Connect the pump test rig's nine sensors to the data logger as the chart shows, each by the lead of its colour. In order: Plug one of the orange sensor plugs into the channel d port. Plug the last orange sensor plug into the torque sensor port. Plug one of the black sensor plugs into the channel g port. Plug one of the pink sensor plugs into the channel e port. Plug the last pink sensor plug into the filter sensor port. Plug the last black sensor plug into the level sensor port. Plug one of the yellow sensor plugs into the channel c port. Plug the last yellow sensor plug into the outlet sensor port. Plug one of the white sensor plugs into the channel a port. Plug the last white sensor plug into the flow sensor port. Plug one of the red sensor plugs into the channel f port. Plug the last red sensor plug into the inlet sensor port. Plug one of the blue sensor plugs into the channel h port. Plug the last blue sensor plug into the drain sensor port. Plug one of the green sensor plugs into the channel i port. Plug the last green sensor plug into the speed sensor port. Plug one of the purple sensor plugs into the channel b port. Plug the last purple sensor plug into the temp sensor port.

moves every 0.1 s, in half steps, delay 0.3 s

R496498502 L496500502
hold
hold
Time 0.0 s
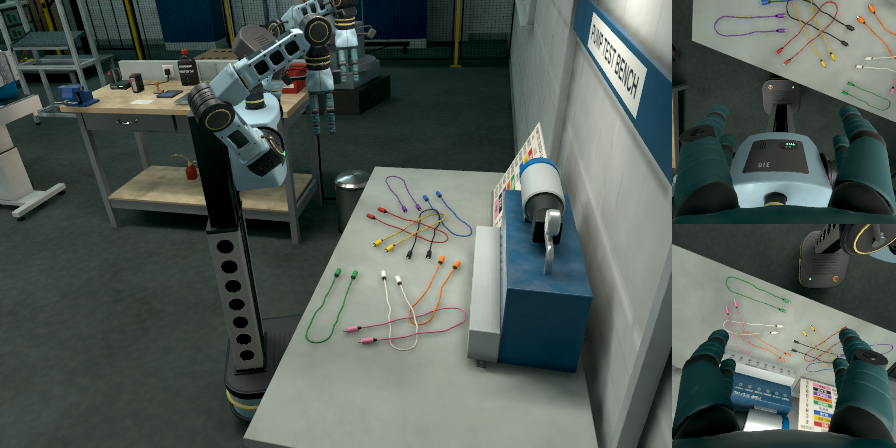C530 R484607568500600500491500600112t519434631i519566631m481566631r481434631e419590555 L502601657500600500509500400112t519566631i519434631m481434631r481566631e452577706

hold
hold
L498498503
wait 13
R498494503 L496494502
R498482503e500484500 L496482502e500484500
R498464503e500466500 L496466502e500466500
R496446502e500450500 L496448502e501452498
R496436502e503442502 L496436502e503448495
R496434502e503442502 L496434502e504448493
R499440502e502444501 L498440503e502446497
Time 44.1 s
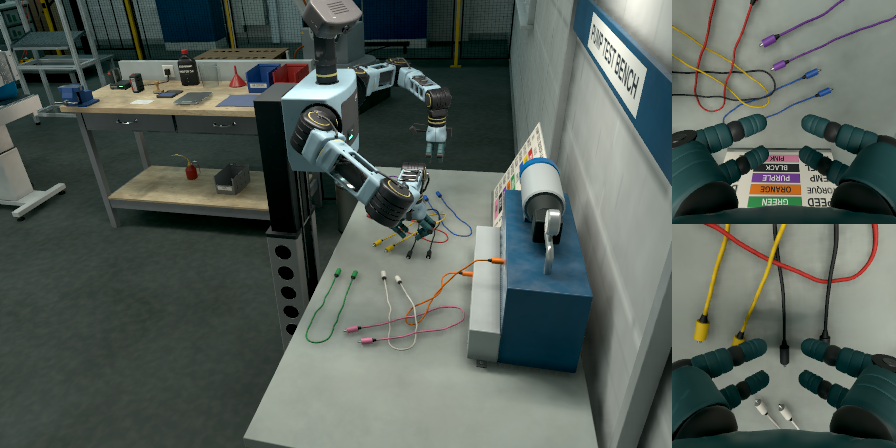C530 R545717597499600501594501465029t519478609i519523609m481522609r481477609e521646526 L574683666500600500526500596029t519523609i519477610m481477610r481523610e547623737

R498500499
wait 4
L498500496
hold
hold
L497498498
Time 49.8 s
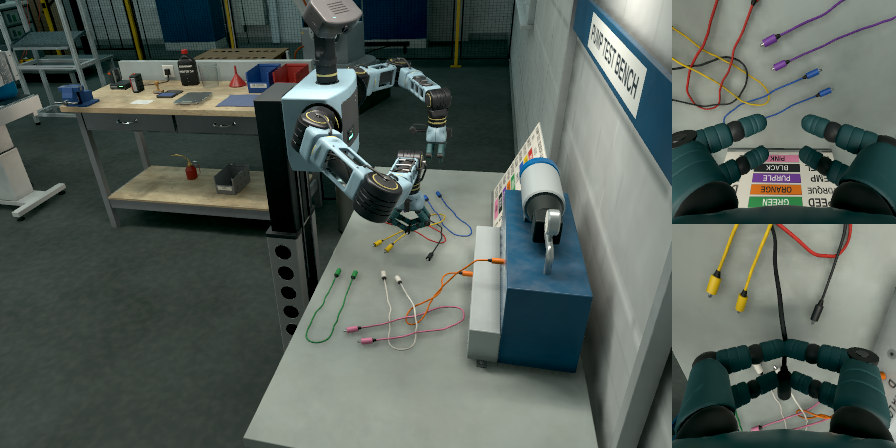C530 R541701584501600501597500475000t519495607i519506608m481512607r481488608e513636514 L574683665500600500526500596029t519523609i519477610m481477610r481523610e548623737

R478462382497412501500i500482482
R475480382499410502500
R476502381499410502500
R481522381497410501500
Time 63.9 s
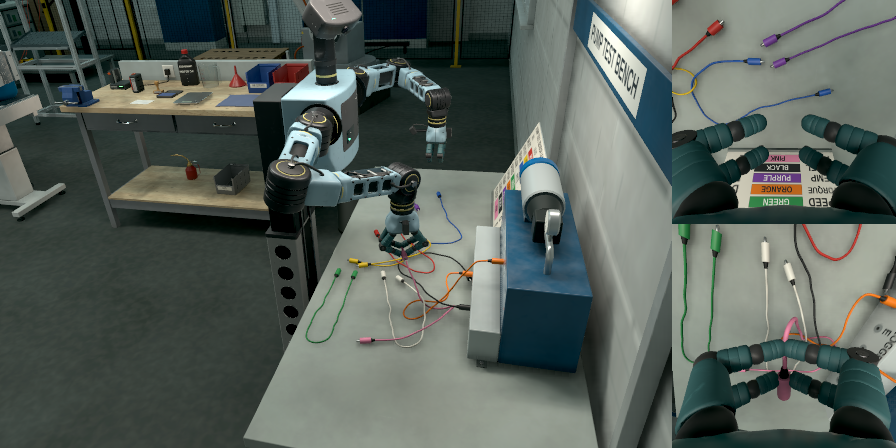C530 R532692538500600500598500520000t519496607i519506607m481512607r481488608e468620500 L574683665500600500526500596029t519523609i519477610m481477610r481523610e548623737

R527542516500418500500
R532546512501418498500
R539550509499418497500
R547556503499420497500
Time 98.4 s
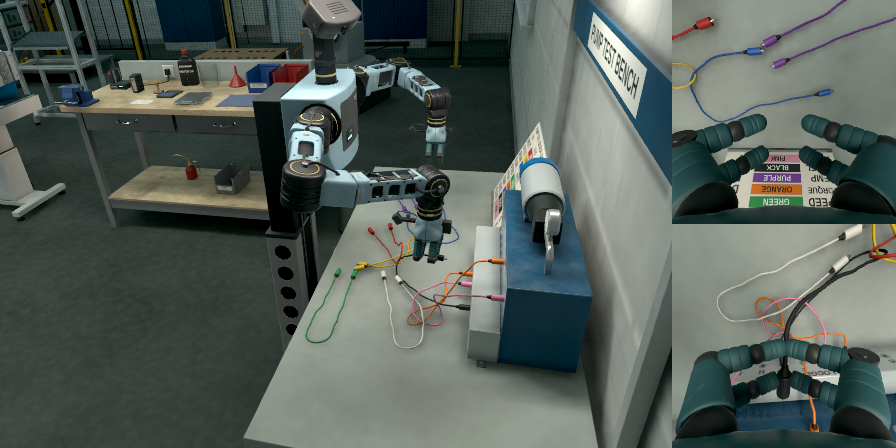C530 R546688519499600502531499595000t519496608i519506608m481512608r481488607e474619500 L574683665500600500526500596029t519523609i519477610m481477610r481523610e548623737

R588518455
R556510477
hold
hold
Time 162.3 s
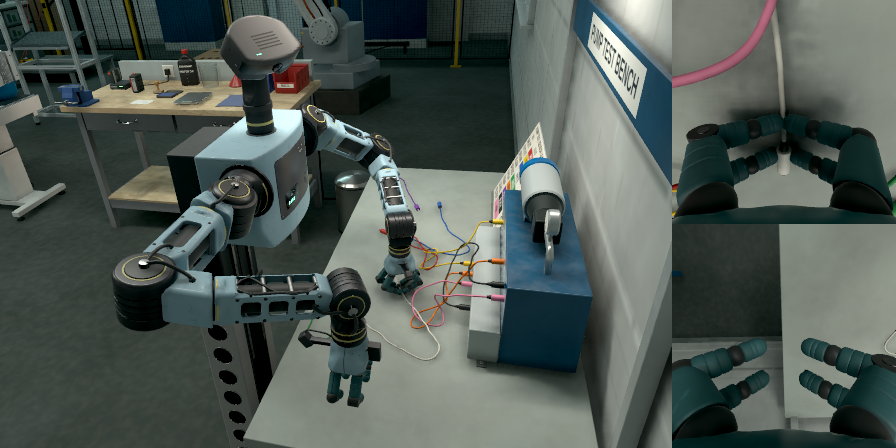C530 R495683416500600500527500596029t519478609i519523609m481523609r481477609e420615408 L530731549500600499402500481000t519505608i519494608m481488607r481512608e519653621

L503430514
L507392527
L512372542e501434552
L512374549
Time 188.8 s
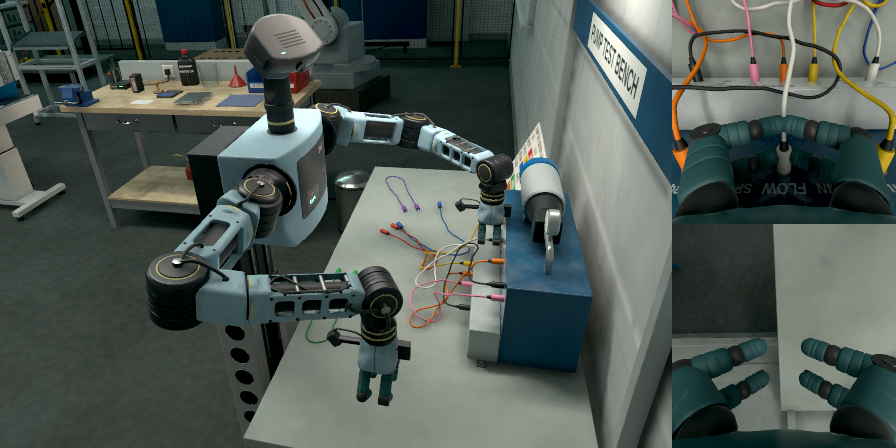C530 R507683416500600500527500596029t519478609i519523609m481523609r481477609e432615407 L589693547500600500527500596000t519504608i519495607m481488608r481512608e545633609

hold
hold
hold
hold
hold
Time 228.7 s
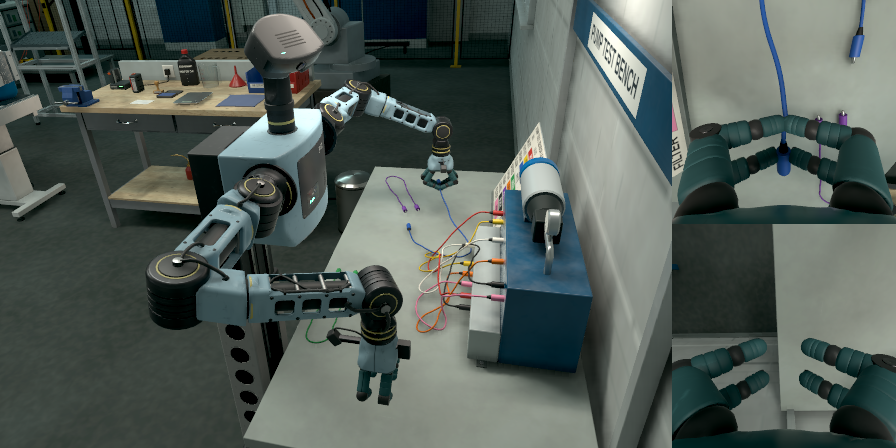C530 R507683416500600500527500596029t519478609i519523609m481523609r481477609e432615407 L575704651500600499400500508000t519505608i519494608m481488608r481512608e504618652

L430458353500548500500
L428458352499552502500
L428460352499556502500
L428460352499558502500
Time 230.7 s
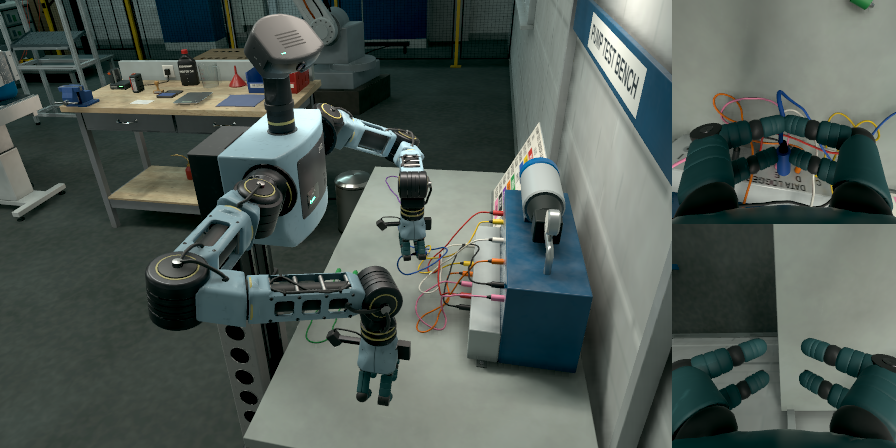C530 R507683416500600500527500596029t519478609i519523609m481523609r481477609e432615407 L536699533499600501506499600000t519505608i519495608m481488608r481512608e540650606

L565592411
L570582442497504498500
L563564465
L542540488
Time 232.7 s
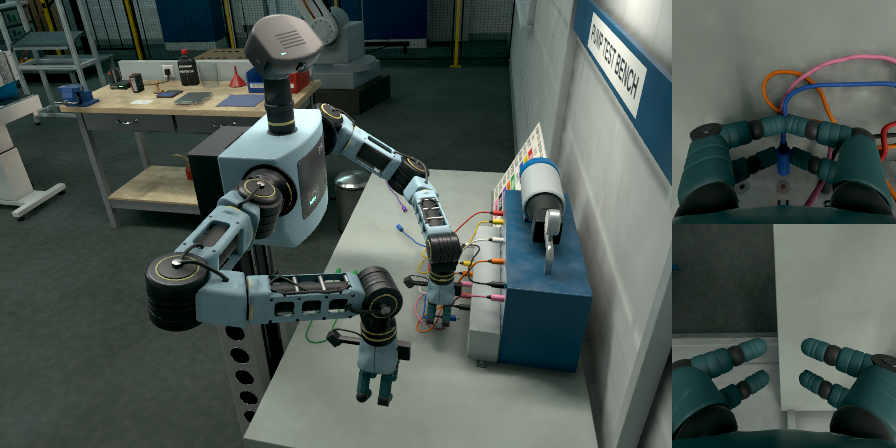C530 R507683416500600500527500596029t519478609i519523609m481523609r481477609e432615407 L551722506500600500527500596000t519505608i519495608m481488608r481512608e539655581

L525500494
L522498495
L519498495
L519498495
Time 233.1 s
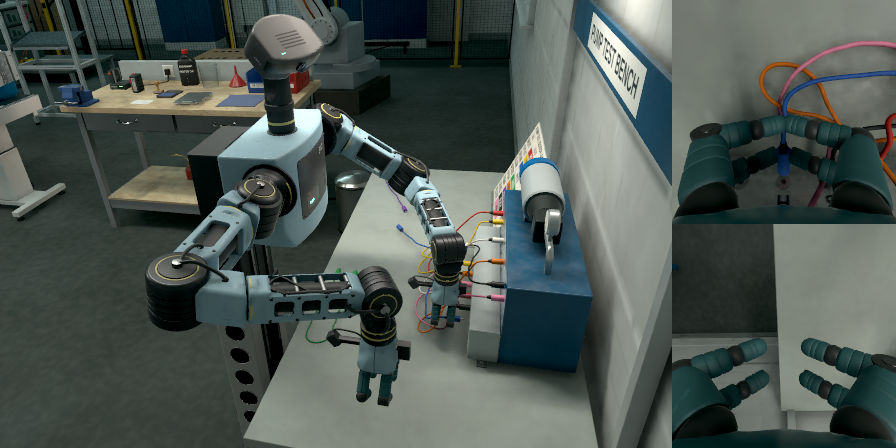C530 R507683416500600500527500596029t519478609i519523609m481523609r481477609e432615407 L555723505500600500528500596000t519505608i519495608m481488608r481512608e539654579

L521498496
L524498496
L528498496
hold
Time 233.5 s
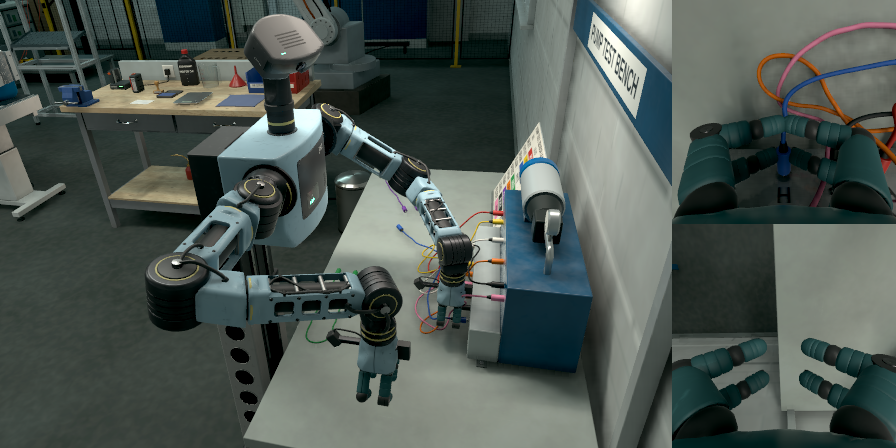C530 R507683416500600500527500596029t519478609i519523609m481523609r481477609e432615407 L557723504499600500528500596000t519505608i519495608m481488608r481512608e539654577

hold
L504498500
L495498504
L494498506
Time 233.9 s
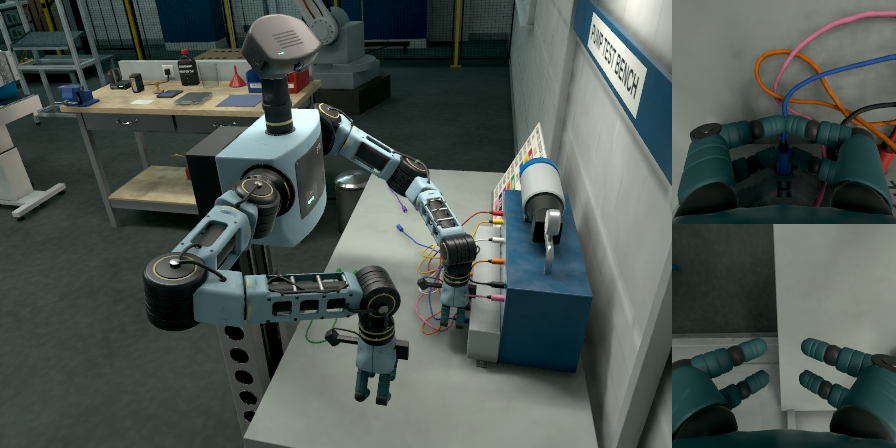C530 R507683416500600500527500596029t519478609i519523609m481523609r481477609e432615407 L559723503500600500528500596000t519505608i519495608m481488608r481512608e539653576

hold
hold
hold
hold
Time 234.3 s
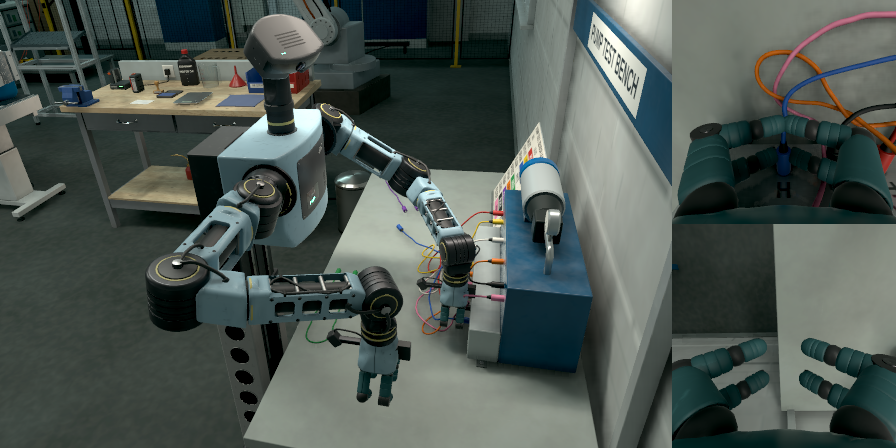C530 R508683415500600500527500596029t519478609i519523609m481523609r481477609e432615407 L559723503500600500528500596000t519505608i519495608m481488608r481512608e539654576

hold
Lt500490490i500515485m500518485r500483485
Lt500500496i500504494m500508493r500493493
Lt500512500i500489500m500495499r500506500
Lt500514501i500483502m500490501r500511501
Lt500516502i500480503m500489501r500512502
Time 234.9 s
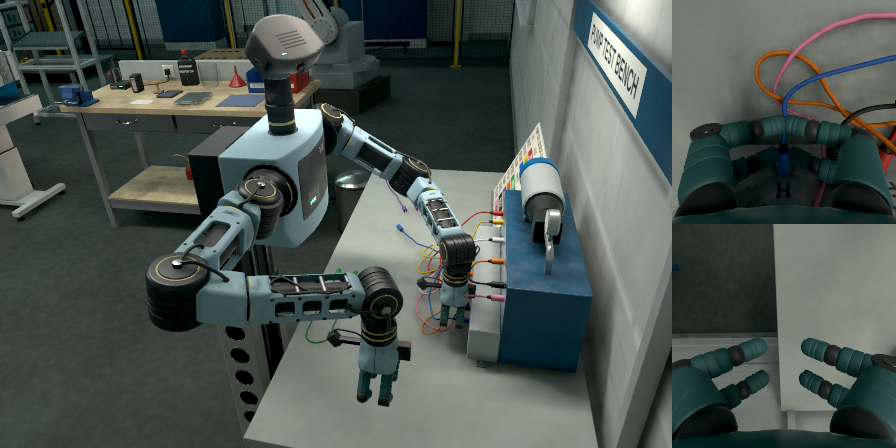C530 R507683415500600500527500596029t519478609i519523609m481523609r481477609e432615407 L559723503500600500528500596000t519505608i519495608m481488608r481512608e540654577

Lt500510502i500488502
Lt500504501i500495501m500496501
Lm500499500
L493486503i500501500m500501500
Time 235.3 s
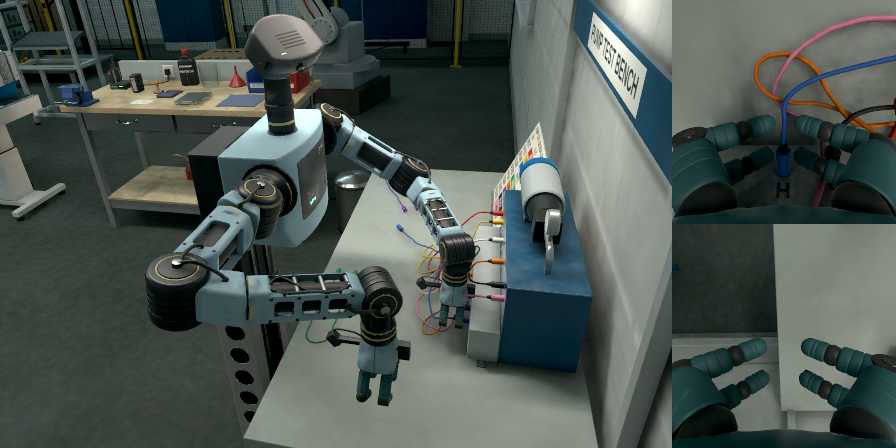C530 R507683416500600500527500596029t519478609i519523609m481523609r481477609e432615407 L558723504500600500528500596025t519521609i519479609m481479609r481521609e540654577

L484460507m500501500
L462432512500498500500e516480524
L429412521500494500500r500499500
L404410540500484500500
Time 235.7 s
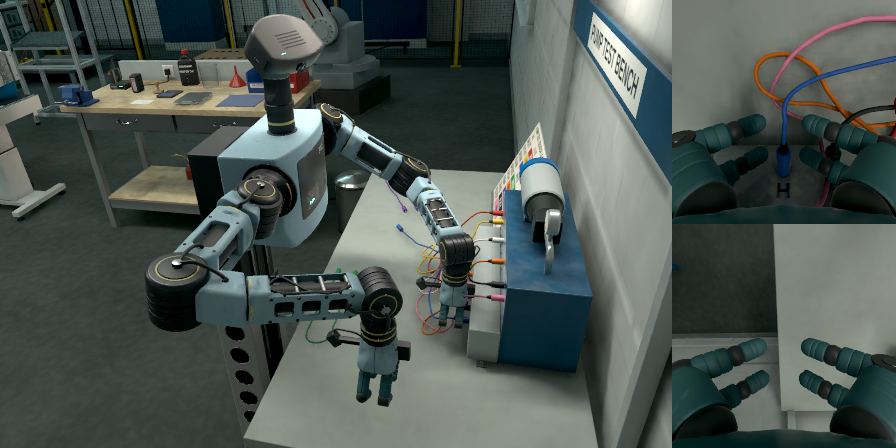C530 R507683415500600500527500596029t519478609i519523609m481523609r481477609e432615407 L558722504500600500528500596030t519523609i519477609m481477609r481524609e540653578

L391420565502468501500r500498500
L403442596501450503500
L430464624501438503500
L461482642501430503500
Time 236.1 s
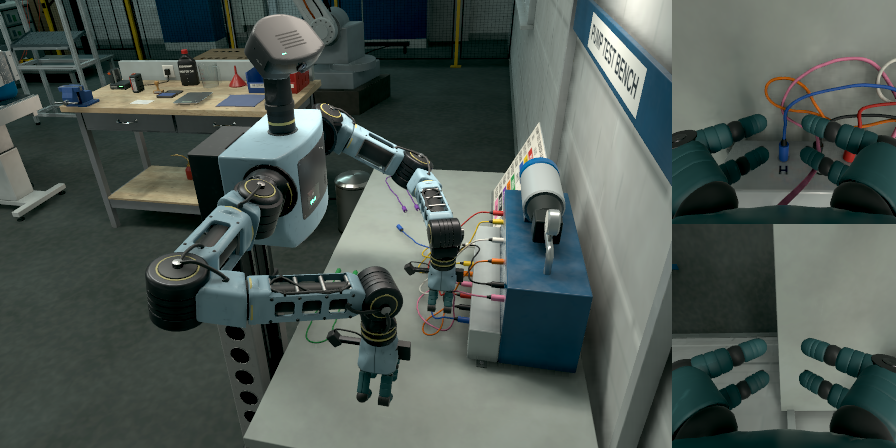C530 R507683416500600500527500596029t519478609i519523609m481523609r481477609e432615407 L547708507501600499523501597029t519523609i519477609m481477609r481524609e542651586

L484494651502424504500
L496500654502420504500
L500502652502416504500
L507502647503416502500e440452639
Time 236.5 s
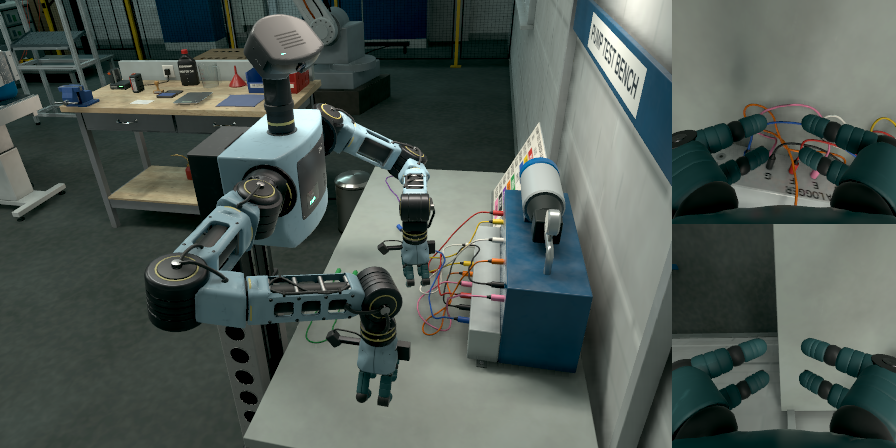C530 R507683416500600500527500596029t519478609i519523609m481523609r481477609e432615407 L536702526501600499489501599029t519523609i519477609m481478609r481522609e538653606

L514502644503416502500
L524502643502416501500
L531504642502416501500
L533504646502418501500
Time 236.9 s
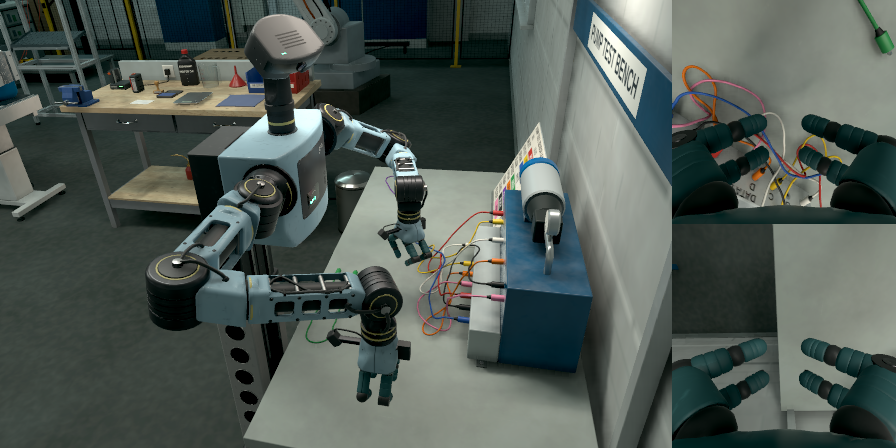C530 R507683416500600500527500596029t519478609i519523609m481523609r481477609e432615407 L536703550500600499446501584029t519523609i519477609m481478609r481522609e528646630

L529502653502418501500
L516502659500420500500
L501500662500420500500
L490502664500424500500
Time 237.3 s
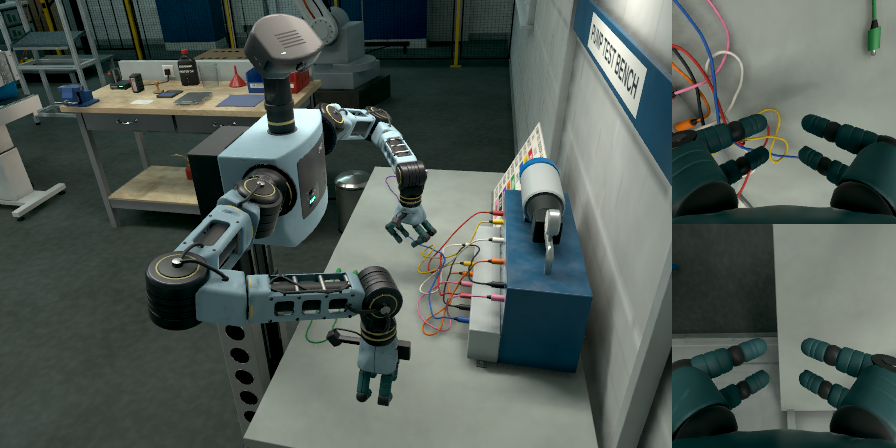C530 R507683416500600500527500596029t519478609i519523609m481523609r481477609e432615407 L541703574499600499413500550029t519523609i519477609m481478609r481522609e514631646

L485504664500428500500
L490518660501436498500e429412506
L495540649503444499500e451450503
L500560621503460499500
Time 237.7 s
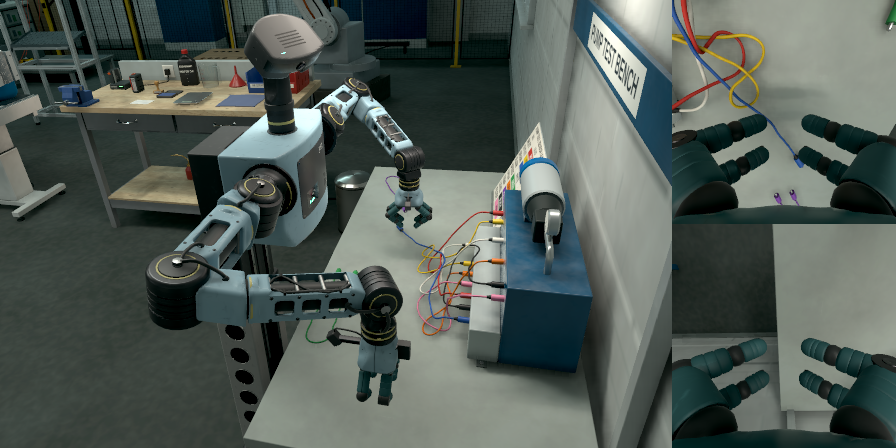C530 R507683416500600500527500596029t519478609i519523609m481523609r481477609e432615407 L541704600500600499400500507029t519523609i519477609m481478609r481522609e498609654

L499572579502476501500
L499562541
L498540515
hold
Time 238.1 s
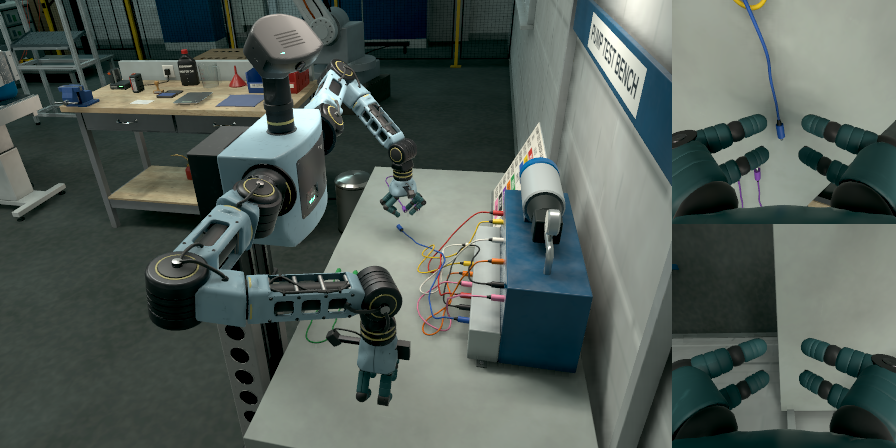C530 R507683416500600500527500596029t519478609i519523609m481523609r481477609e432615407 L540710623500600499403500477029t519523609i519477609m481478609r481522609e493604654

hold
hold
hold
hold
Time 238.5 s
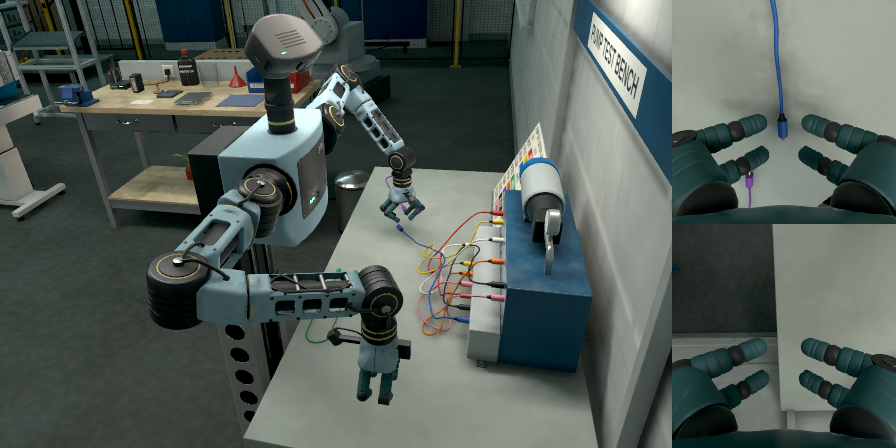C530 R507683416500600500527500596029t519478609i519523609m481523609r481477609e432615407 L541717626500600499403499474029t519523609i519477609m481478609r481522609e495607654

hold
hold
hold
L497498498
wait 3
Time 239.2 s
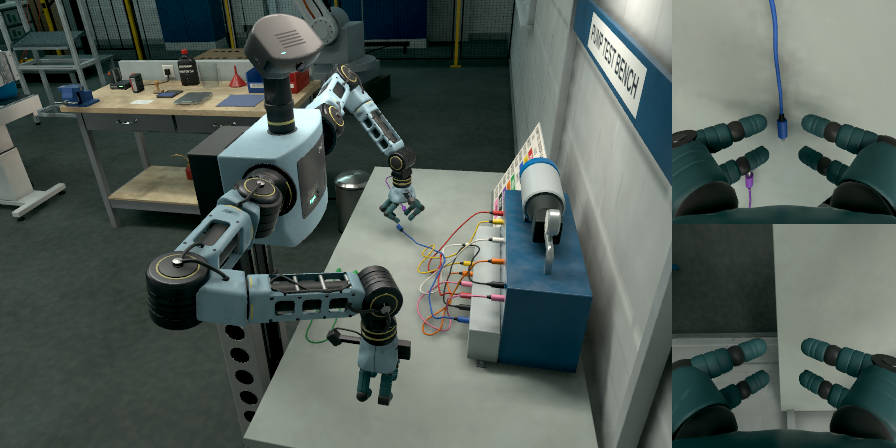C530 R507683416500600500527500596029t519478609i519523609m481523609r481477609e432615407 L540717626500600499403500474029t519523609i519477609m481478609r481522609e495607654

L501528503498494499500t500498500i500501500m500501500r500499500
L504554505498490499500t500496497i500506497m500506497r500494497
L502572504498490499500t500497500i500503500m500503500r500497500
L502570504t500495497i500508496m500508496r500492496
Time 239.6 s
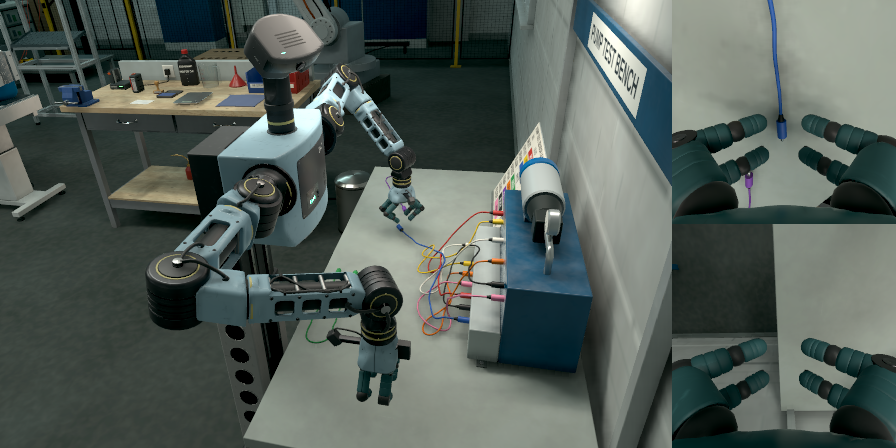C530 R507683416500600500527500596029t519478609i519523609m481523609r481477609e432615407 L540718626500600499404500474029t519522609i519478609m481478609r481522609e495607654

L499554502t500501501i500500501m500499501r500500501
L497538501t500500501m500499501
hold
L499508502501500498500
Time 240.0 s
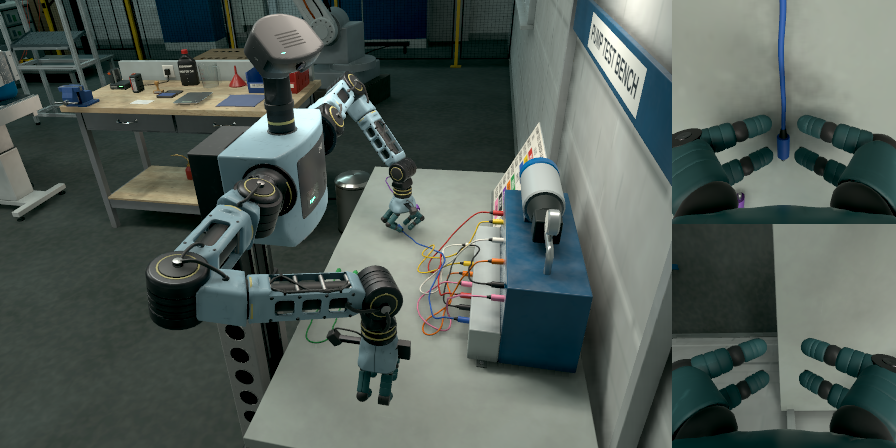C530 R507683416500600500527500596029t519478609i519523609m481523609r481477609e432615407 L541729627500600498405499470018t519518607i519483607m481483607r481516607e500615654

hold
Lm500500501
hold
Lm500499502r500502502
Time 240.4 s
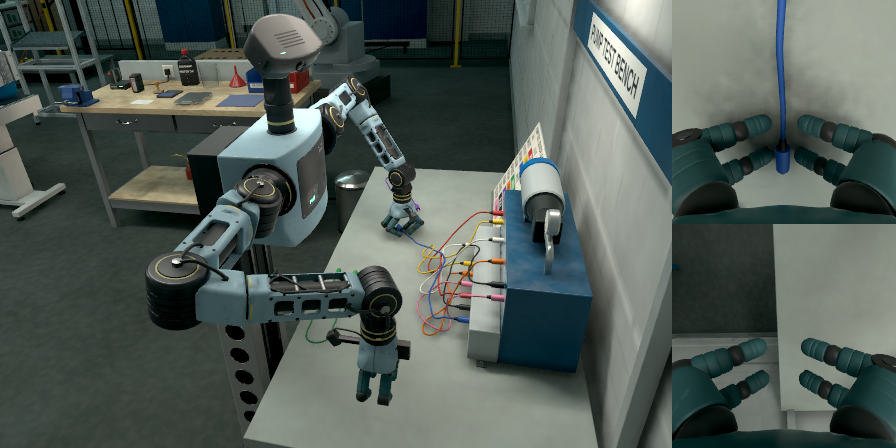C530 R507683416500600500527500596029t519478609i519523609m481523609r481477609e432615407 L541731627500600499405500470021t519519609i519481609m481481608r481518608e501617653

Lt500495500i500504500m500504501r500496501
hold
Lt500495500i500505500m500504500
Lt500495501i500505501m500504501r500496501
Lt500496501i500504501m500504501r500496501
Lt500495501i500505501m500499501r500501501
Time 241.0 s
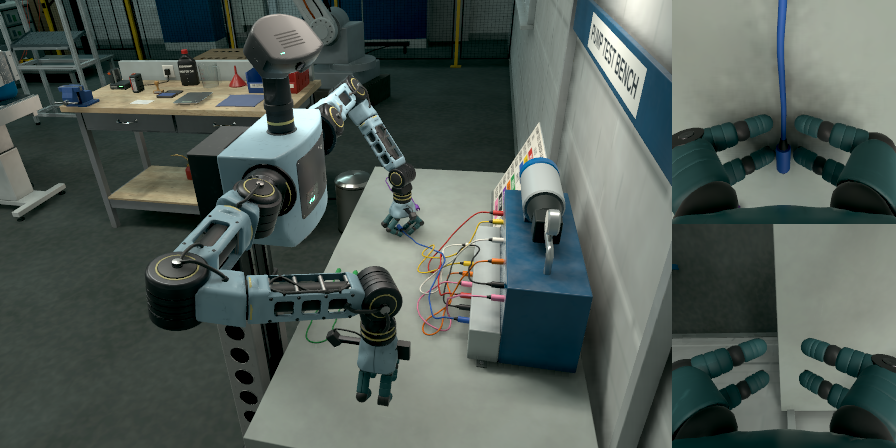C530 R507683416500600500527500596029t519478609i519523609m481523609r481477609e432615407 L541731627501600499405500470014t519515609i519484609m481485608r481515608e501617653

Lt500495500i500505500
Lt500495500i500505500
Lt500495500i500505500
Lt500497498i500504497m500504498r500496498
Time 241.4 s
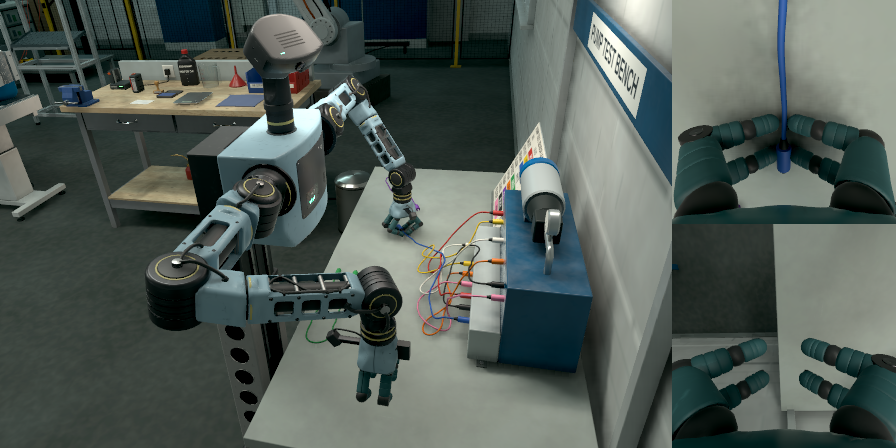C530 R507683416500600500527500596029t519478609i519523609m481523609r481477609e432615407 L541731627501600499405500470004t519509609i519489609m481486609r481514609e501617653

Lt500492493i500513490m500513491r500487491
Lt500487487i500520481m500520483r500480483
L498490499t500486487i500521480m500520482r500480482
L498468499
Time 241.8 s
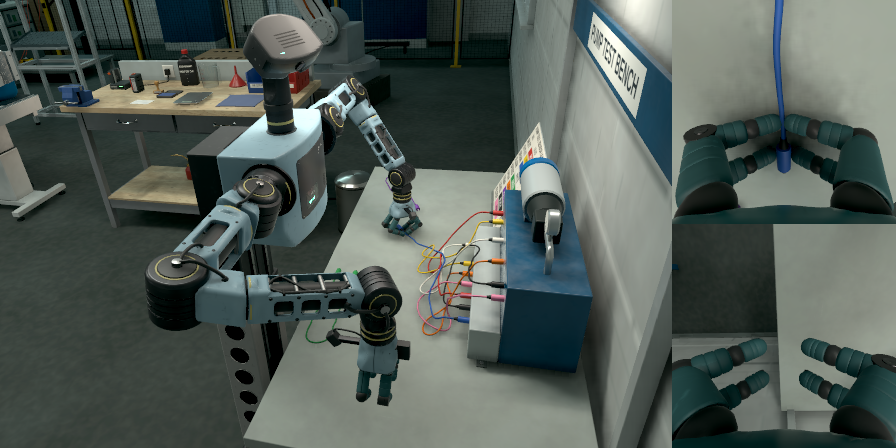C530 R507683416500600500527500596029t519478609i519523609m481523609r481477609e432615407 L541731627501600499405500470001t519507610i519490610m481486609r481514609e501616653

L497430489r500481483
L498390473
L494370459
L494372452
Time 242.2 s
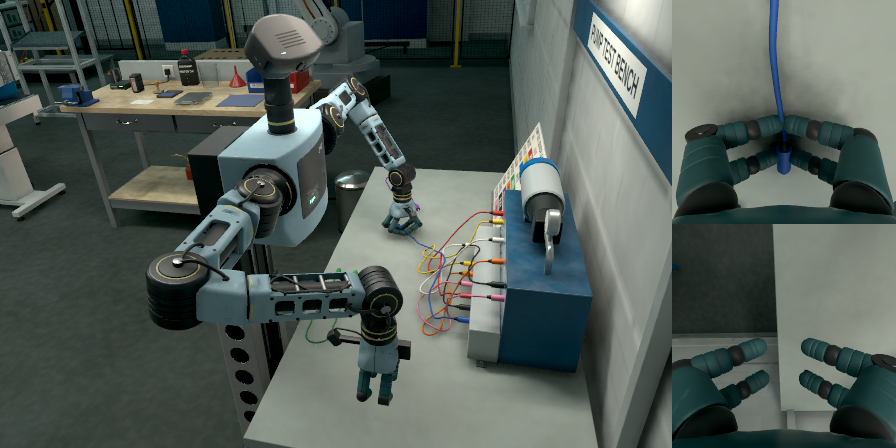C530 R507683416500600500527500596029t519478609i519523609m481523609r481477609e432615407 L541730627500600499405500470000t519506608i519492608m481488607r481512607e500616653

L494402459
L497442475t500488490i500517484
L497474489
hold
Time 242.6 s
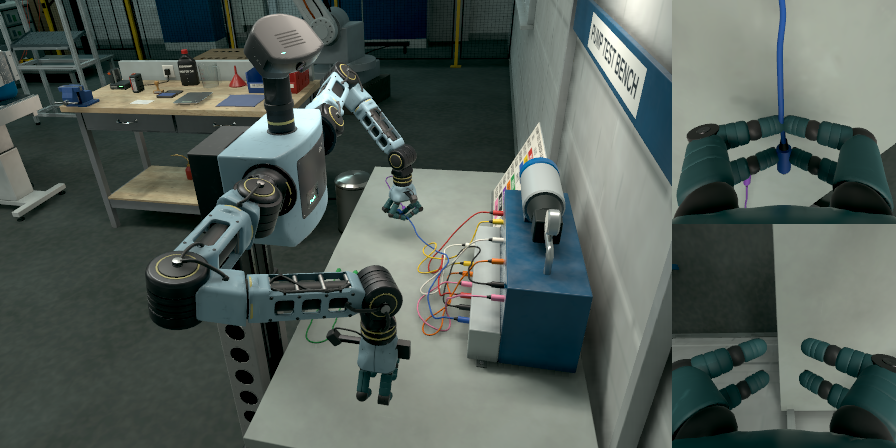C530 R507683416500600500527500596029t519478609i519523609m481523609r481477609e432615407 L541709620501600499405501469000t519505607i519494607m481488607r481512607e493603654

hold
hold
L503488479500514500500
L511476458500532500500
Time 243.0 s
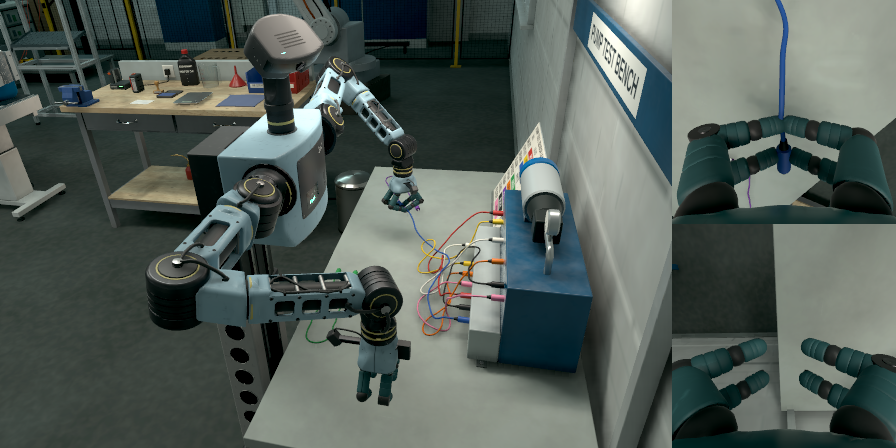C530 R507683416500600500527500596029t519478609i519523609m481523609r481477609e432615407 L541704618501600499405500469000t519505607i519494607m481488607r481512607e492602654

L519462434500554500500
L520454424500570500500
L520452421500582500500
L518456424500586500500
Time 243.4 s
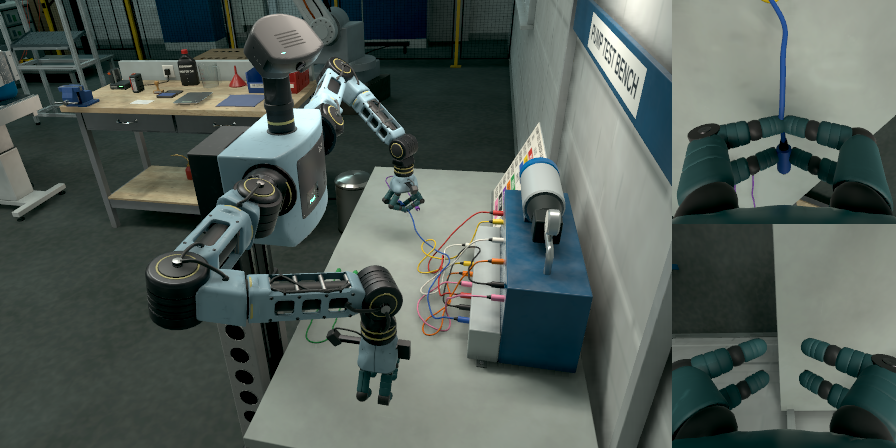C530 R507683416500600500527500596029t519478609i519523609m481523609r481477609e432615407 L542702614500600499402500479000t519505607i519494607m481488607r481512607e493603654

L517460429500588500500
L517464433500588500500
L518468436500588500500
L519472437500588500500
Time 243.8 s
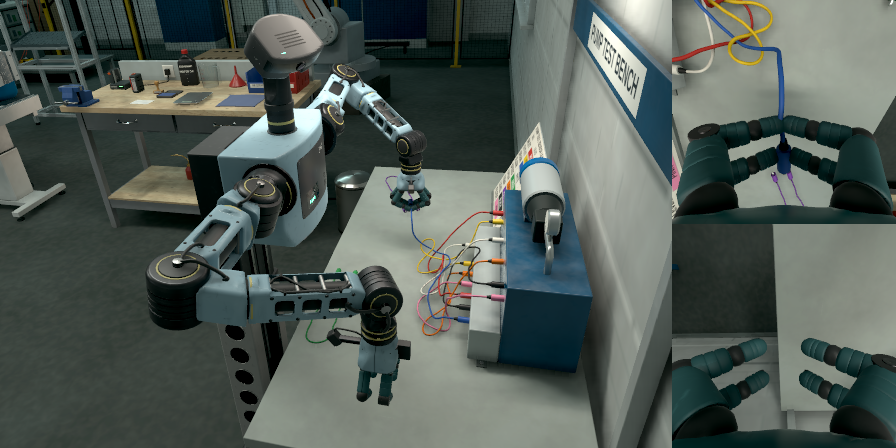C530 R507683416500600500527500596029t519478609i519523609m481523609r481477609e432615407 L546694602500600499403500524000t519505607i519494607m481488607r481512607e499610653

L524476437498586499500
L525482438499586497500
L530488439499586497500
L533492438501588498500e561560460
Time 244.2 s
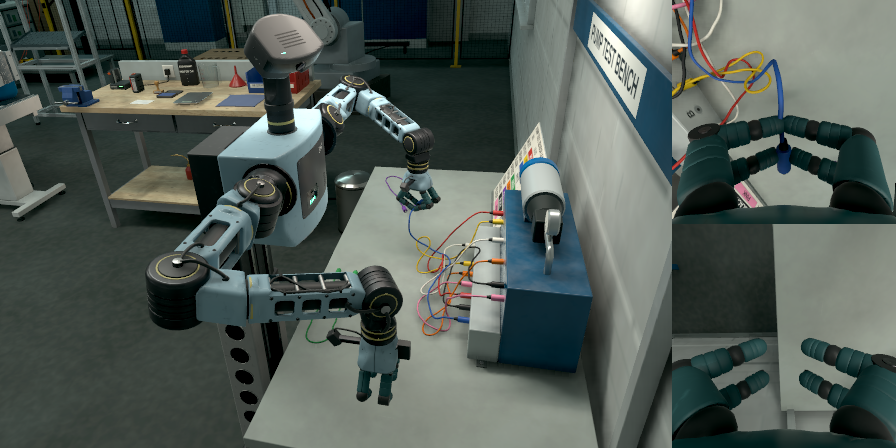C530 R507683416500600500527500596029t519478609i519523609m481523609r481477609e432615407 L549689591499600500427500568000t519505607i519494607m481488607r481512607e507619651

L538498437500588500500e564558452
L545504433500588500500e566554444
L561512434501588498500e567554435
L578516432499584497500e569550425
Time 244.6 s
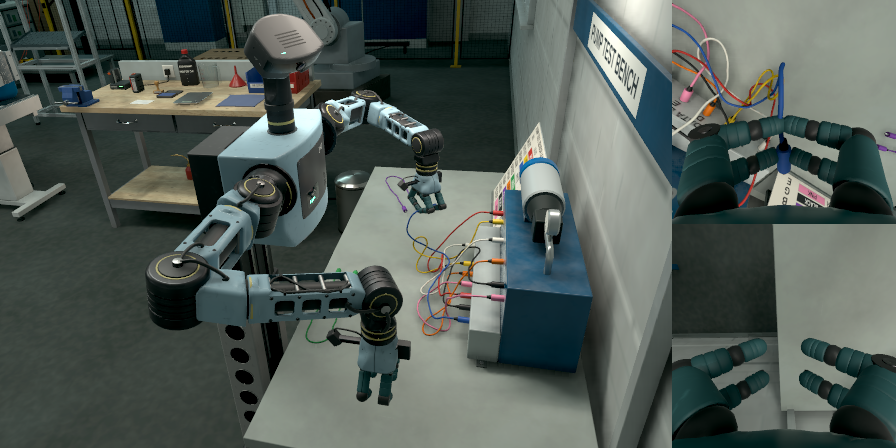C530 R507683416500600500527500596029t519478609i519523609m481523609r481477609e432615407 L554687581500600500468500595000t519505607i519494607m481488607r481512607e517629645

L603520434499562497500e571544412
L619524434499538497500
L614524447
L593520462
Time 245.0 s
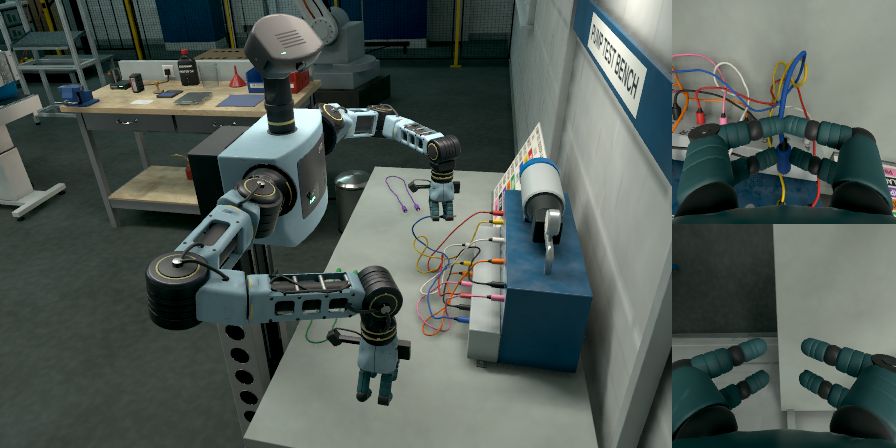C530 R507683416500600500527500596029t519478609i519523609m481523609r481477609e432615407 L565689570499600500517500599000t519505607i519494607m481488607r481512607e528638634

L556510480
L527504493
hold
hold
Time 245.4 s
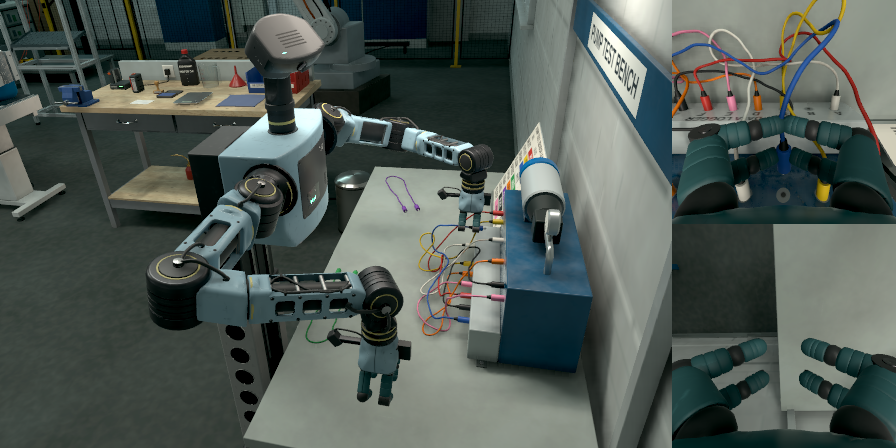C530 R508683416500600500527500596029t519478609i519523609m481523609r481477609e432615407 L583693561499600500528500596000t519505607i519494607m481488607r481512607e537641621

hold
hold
hold
hold
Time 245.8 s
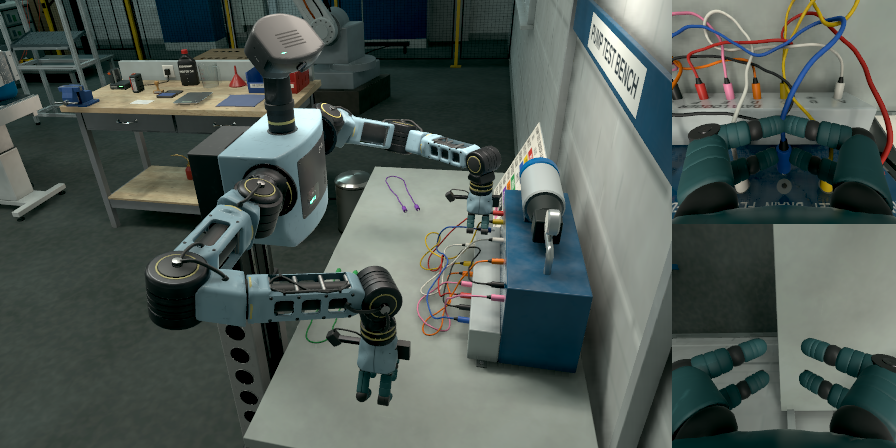C530 R507683416500600500527500596029t519478609i519523609m481523609r481477609e432615407 L585693561500600500528500596000t519505607i519494607m481488607r481512607e537642620

hold
hold
hold
hold
L498500503
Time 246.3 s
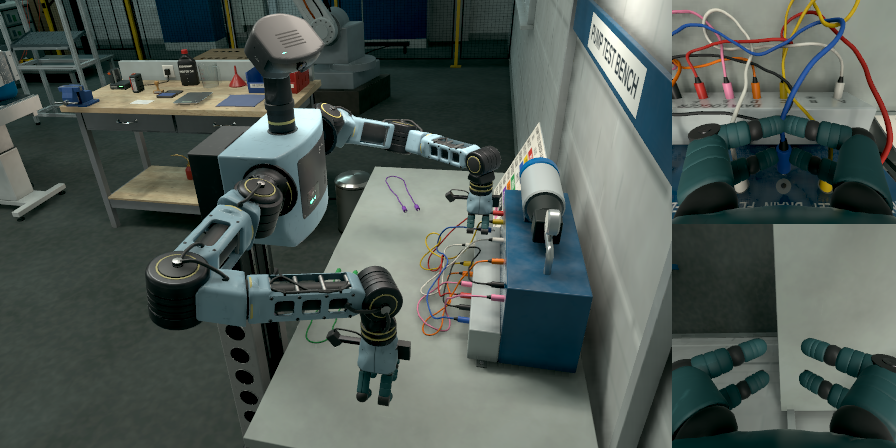C530 R507683416500600500527500596029t519478609i519523609m481523609r481477609e432615407 L586693561500600500527500596000t519505607i519494607m481488607r481512607e537642620

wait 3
L509498496500502500500
L519498492
L524498491
L523498493
L519498495
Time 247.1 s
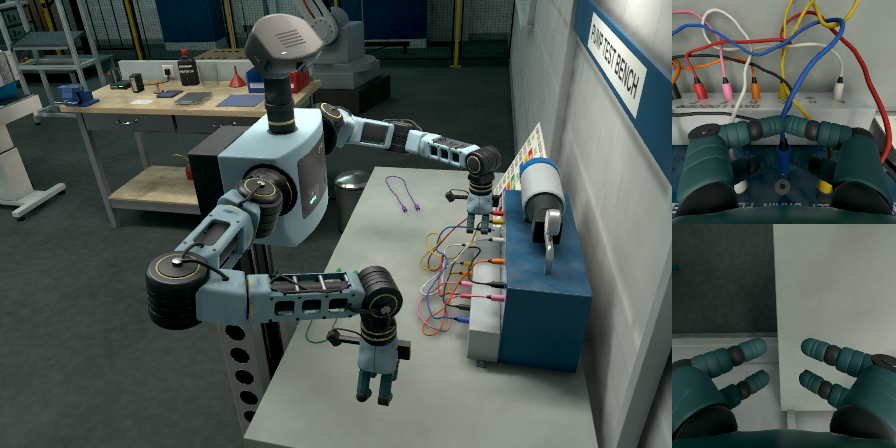C530 R507683416500600500527500596029t519478609i519523609m481523609r481477609e432615407 L586694561500600500528500596000t519505607i519494607m481488607r481512607e538642619

L519498495500500500500
L519498495
L521498496
L522498495r500481483
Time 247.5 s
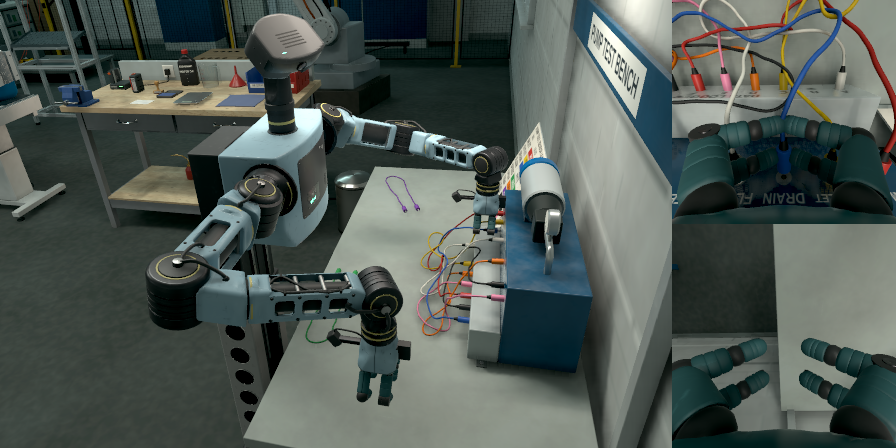C530 R507683416500600500527500596029t519478609i519523609m481523609r481477609e432615407 L590693559500600500528500596000t519505607i519494607m481488607r481512607e539642616

L525500494
L525500494
L518502497
L504500500
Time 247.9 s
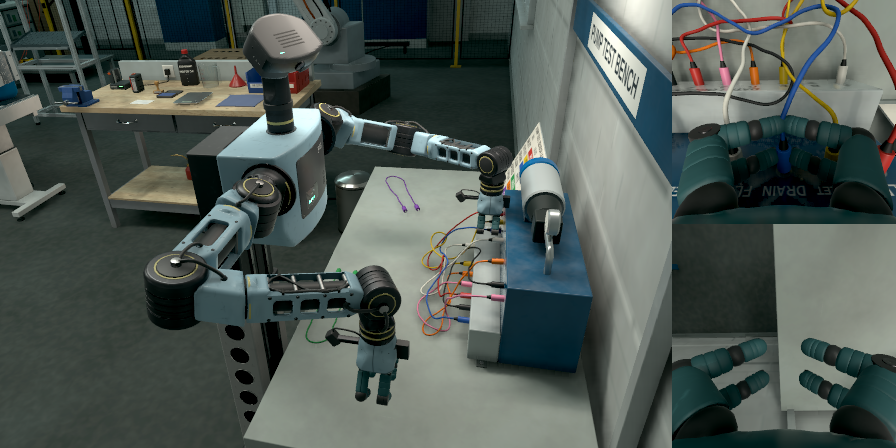C530 R507683416500600500527500596029t519478609i519523609m481523609r481477609e432615407 L592693559499600500528500596000t519505607i519494607m481488607r481512607e541641614

L495500504
L493500503
hold
hold
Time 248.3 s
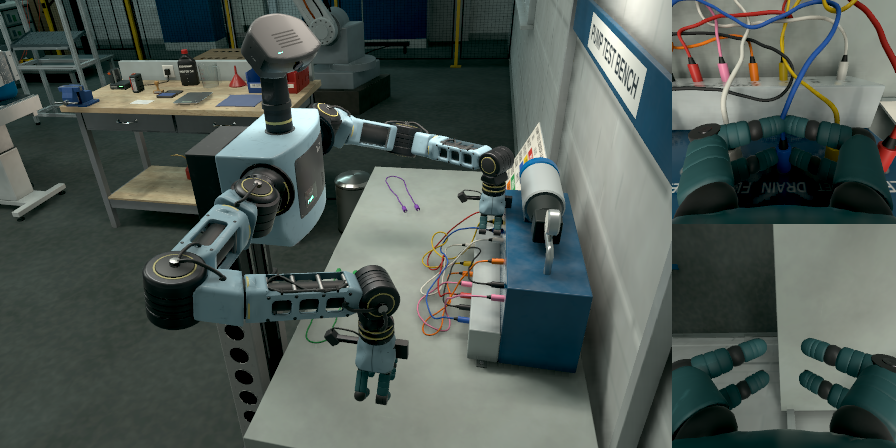C530 R506683416500600500527500596029t519478609i519523609m481523609r481477609e432615407 L593693559500600500528500596000t519505607i519494607m481488607r481512607e541641614

hold
R499504529500496500500 Lm500519484
R501512561500490500500 L493494503t500495494i500510490m500513489r500487489
R503522600500472500500 L483472506t500507500i500496499m500501498r500499498
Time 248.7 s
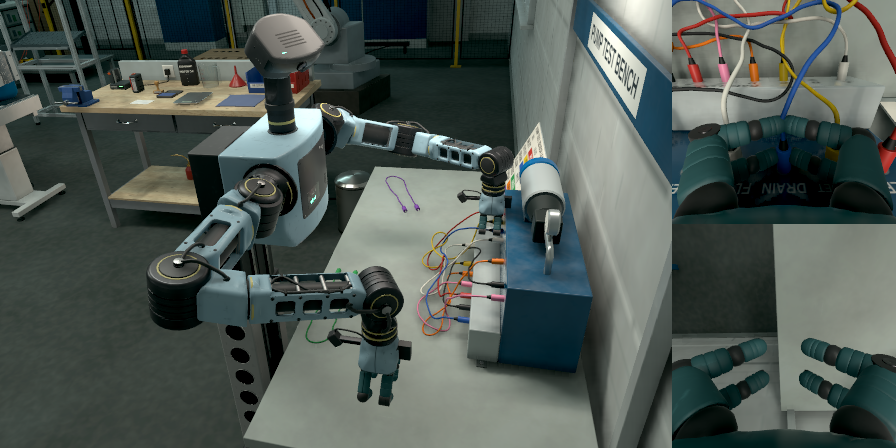C530 R507683416500600500527500596029t519478609i519523609m481523609r481477609e432615407 L593693559500600500528500596000t519505607i519494607m481488607r481512607e540641615

R506528625500452500500 L462448512t500515501i500485502m500491501r500509501
R506530637500434500500 L417440525t500515502i500482503m500489502r500511502
R505528639500422500500 L375448541t500513501i500485502r500511502
R511528633500418500500 L355470567t500506501i500493501m500494501r500506501
